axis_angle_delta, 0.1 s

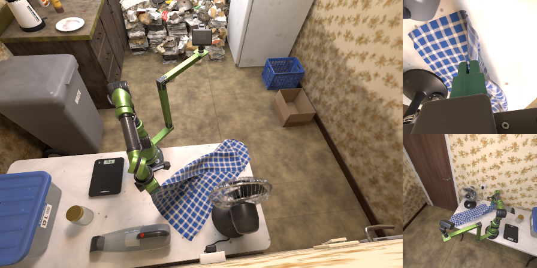R 240 -133 994, 12 1 -99, -97 20 -12, 2. Camera 534 -223 1819, -32 44 -84, 78 62 3

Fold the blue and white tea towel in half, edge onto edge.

position: 4.8 0.0 0.9; rotation: -0.83 -0.55 0.10 6.9; gripper: 0.0
